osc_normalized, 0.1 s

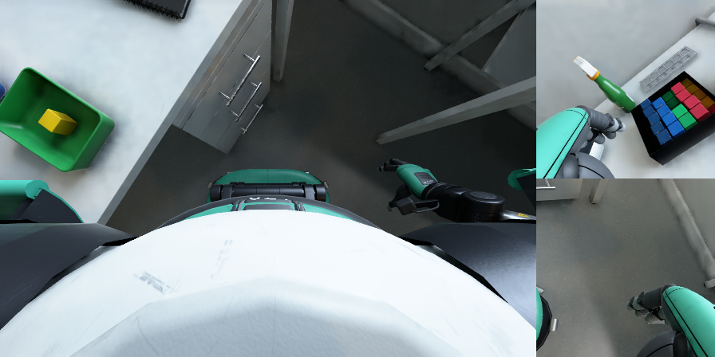R 168 -340 517, -33 0 -94, 94 0 -33, 96, tips 15 -12 123, 21 106 124, 4 106 125, -13 107 122, -28 104 102. L 448 523 942, 5 7 -100, -57 -82 -9, 96, tips 15 12 123, 21 -106 124, 4 -106 125, -13 -107 122, -28 -104 102. Base. Head 0 69. Camera 199 1 1050, -1 0 -100, 0 -100 0

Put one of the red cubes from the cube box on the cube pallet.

[0.000, 0.000, 0.000, 0.000, 0.000, 0.000, -1.00, 0.000, 0.000, 0.000, 0.000, 0.000, 0.000, 0.000, 0.000, 0.000, 0.000, 0.000, 0.000, 0.000, 0.000, 0.000, 0.000, 0.000, 0.000, 0.000, 0.000, 0.000, -1.00, 0.000, 0.000, 0.000, 0.000, 0.000, 0.000, 0.000, 0.000, 0.000, 0.000, 0.000, 0.000, 0.000, 0.000, 0.000, 0.007, 0.009, 0.001, 0.000, 0.000]
